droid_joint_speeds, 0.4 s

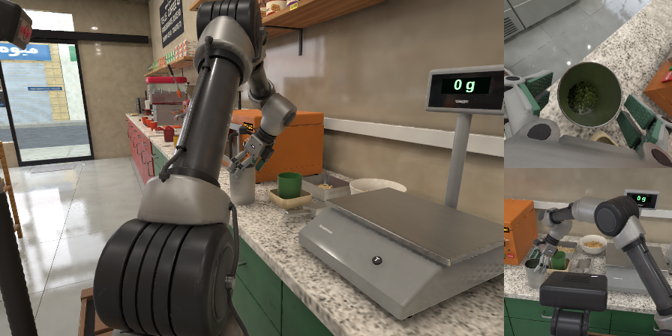R joints -53 38 78 39 56 94, 612 515 993, -29 49 -82, 87 49 -1, 112. Camera 215 -398 1255, 41 88 -25, 90 -43 -1

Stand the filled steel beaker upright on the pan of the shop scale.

[-0.04, 0.08, 0.00, 0.03, -0.09, -0.02, 0.00]
